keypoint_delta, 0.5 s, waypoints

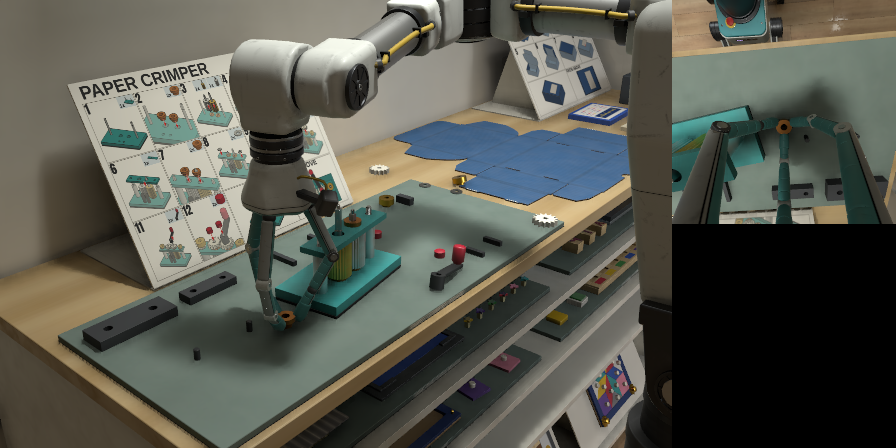R -67 459 770, 0 100 0, -97 0 -23, 18, tips 0 -16 199, 14 8 199, -12 7 199. Base. Camera 485, 0 40 92, 100 1 0

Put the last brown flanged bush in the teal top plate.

R513406525486499494514499507t500508498i491494497m510493496 B500500500
